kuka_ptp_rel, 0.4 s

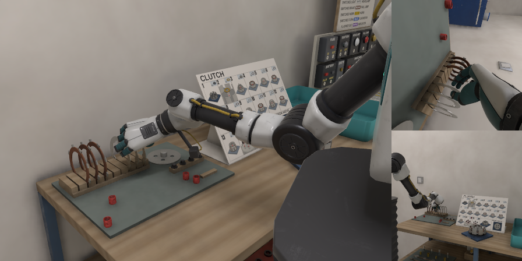R joints 29 17 68 53 -44 -111, 668 -325 96, 77 -28 -57, 34 94 0, 11, tips 15 34 124, 24 60 125, 6 60 125, -10 40 66, -21 39 60. Torso joints 439. Base. Camera 84 389 512, 42 -83 -37, -89 -46 -1

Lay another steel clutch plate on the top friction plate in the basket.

GRIP(0.0)
SET_thumb({thumb_x 0.0, thumb_y 5.2, thumb_z 0.0})
SET_index({index_x 0.1, index_y -7.0, index_z 0.2})
SET_middle({middle_x 0.0, middle_y -5.4, middle_z 0.1})
